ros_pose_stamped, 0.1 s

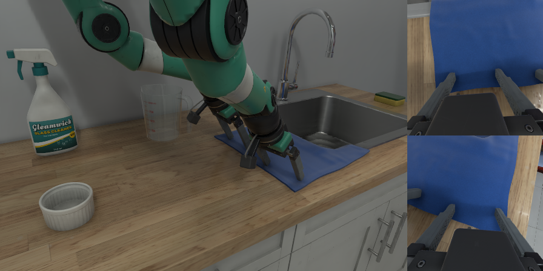R 450 10 927, 55 14 -82, 25 -97 0, 80. L 447 179 927, 48 0 -88, 0 -100 0, 80. Base. Camera -16 -407 1284, 46 78 -42, 86 -50 1
right_pose: {position: {x: 0.4497, y: 0.0104, z: 0.9271}, orientation: {x: -0.947, y: -0.118, z: -0.297, w: 0.036}}
right_gripper: {position: 0.0800}
left_pose: {position: {x: 0.4467, y: 0.1790, z: 0.9270}, orientation: {x: -0.968, y: 0.000, z: -0.249, w: 0.000}}
left_gripper: {position: 0.0800}
base: {forward: 0.0000, left: 0.0000, turn_left: 0.000}

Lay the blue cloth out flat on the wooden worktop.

right_pose: {position: {x: 0.4472, y: 0.0086, z: 0.9247}, orientation: {x: -0.948, y: -0.118, z: -0.294, w: 0.035}}
left_pose: {position: {x: 0.4458, y: 0.1794, z: 0.9246}, orientation: {x: -0.969, y: 0.000, z: -0.247, w: 0.000}}
base: {forward: 0.0001, left: 0.0000, turn_left: 0.000}
